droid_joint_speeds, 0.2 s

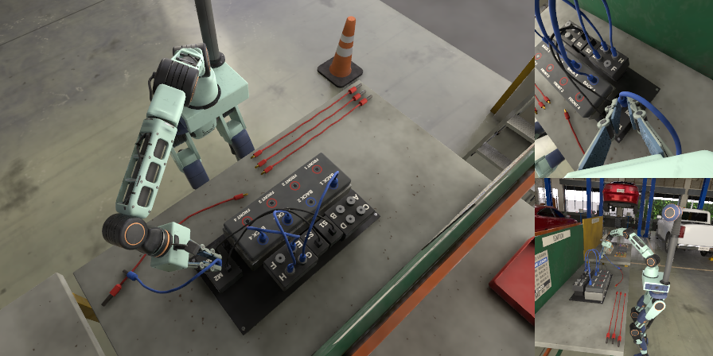R joints 30 51 -27 61 51 84 -113, 578 -317 250, 30 41 -86, 80 -60 -1, 16. Torso joints 382. Base. Camera 881 -370 1161, -39 31 -87, 63 78 -1

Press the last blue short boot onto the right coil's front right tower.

[0.14, 0.48, 0.26, -0.80, 0.01, 0.43, -0.18, 0.95, 0.000, 0.000, 0.000, 0.00]
